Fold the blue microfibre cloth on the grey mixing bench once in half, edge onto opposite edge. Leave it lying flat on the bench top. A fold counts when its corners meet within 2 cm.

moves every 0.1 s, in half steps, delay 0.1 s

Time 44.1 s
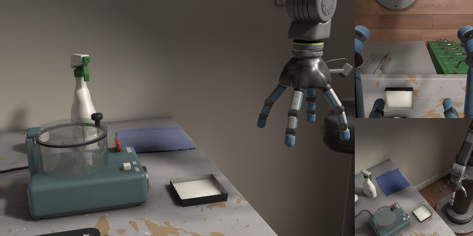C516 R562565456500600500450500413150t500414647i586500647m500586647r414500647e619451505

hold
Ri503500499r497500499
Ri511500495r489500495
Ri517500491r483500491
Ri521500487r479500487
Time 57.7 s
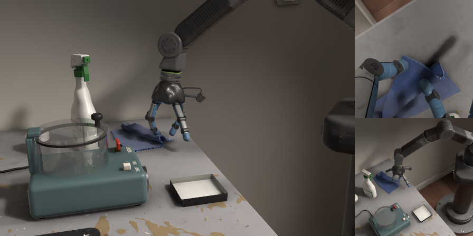C516 R488595537489599493415487449029t500478647i614500629m500523647r386500629e569481523

R500524500
hold
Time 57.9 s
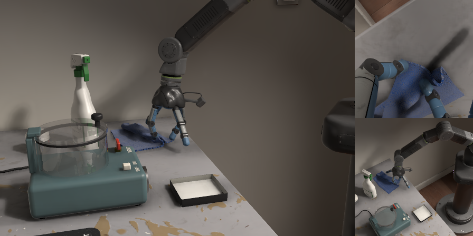C516 R488597537488599493415486450028t500478647i614500629m500522647r386500629e568483522

Rt500498501
Rt500497501
Rt500496501
Rt500500501m500498500
Rt500502501m500495500
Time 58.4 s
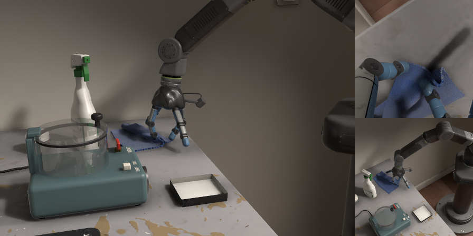C516 R488598538488599493415486450027t500480645i614500629m500522646r386500629e568483522

hold
Rt500503501m500495500
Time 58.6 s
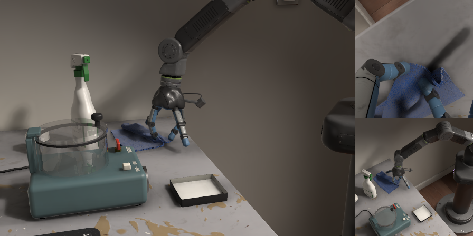C516 R488598537488599493415486450022t500482645i614500629m500520647r386500629e568483522

Rt500502501m500495500
Rt500502501m500495500
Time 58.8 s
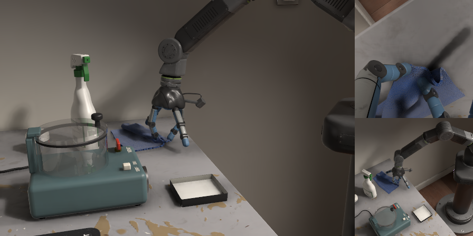C516 R488598537488599493415486450017t500485645i614500629m500518647r386500629e568483522

Rt500503501m500495500
Rt500503501m500495500
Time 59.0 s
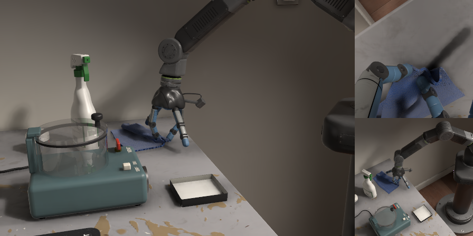C516 R488598537488599493415486450014t500486646i614500629m500516647r386500629e568483522

Rt500503501m500495500
Rt500503501m500495500
